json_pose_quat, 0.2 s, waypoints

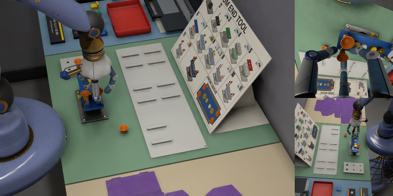R 347 59 117, 4 6 -100, 32 94 7, 34, tips 0 -26 147, 21 11 146, -21 12 147. Base. Camera 162 -987 1092, 22 69 -69, 95 -31 0
{"arm": {"position": [0.347, 0.059, 0.117], "rotation": [0.015, 0.163, 0.986, 0.033], "gripper": 0.034, "thumb": [0.000, -0.026, 0.147], "index": [0.021, 0.011, 0.146], "middle": [-0.021, 0.012, 0.147]}, "base": [0.000, 0.000, 0.000]}

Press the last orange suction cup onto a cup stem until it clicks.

{"arm": {"position": [0.350, 0.055, 0.149], "rotation": [0.013, 0.163, 0.986, 0.026], "thumb": [0.000, -0.025, 0.147], "index": [0.022, 0.012, 0.146], "middle": [-0.022, 0.012, 0.147]}}
